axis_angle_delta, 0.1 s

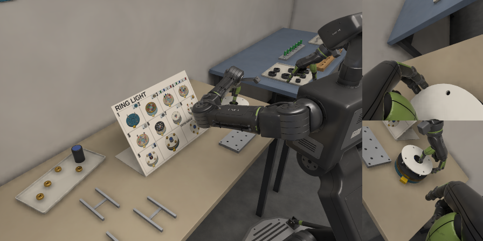R 328 -231 1040, 0 2 -100, 71 71 1, 72, tips 15 -12 123, 15 105 124, 7 44 75, -10 40 67, -21 39 59. L 545 -23 917, 9 -4 -99, -72 69 -10, 48, tips 15 -15 124, 24 -78 125, 6 -78 126, -10 -42 57, -22 -41 52. Base. Camera -373 864 1614, 71 -43 -55, -53 -85 -2

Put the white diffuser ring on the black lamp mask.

right position: 0.0 0.0 0.0; gripper: 7.2; thumb: 0.1 0.0 0.0; index: 0.0 0.0 0.1; middle: 0.0 0.0 0.0; ring: 0.0 0.0 0.0; little: 0.0 0.0 0.0
left position: 0.0 0.1 0.1; rotation: 0.83 0.56 0.00 0.1; gripper: 3.3; thumb: 0.0 -0.8 -0.1; index: 0.0 0.4 0.0; middle: 0.0 0.3 0.0; ring: 0.0 0.0 0.0; little: 0.1 0.0 0.1
base: 0.0 0.0 0.0
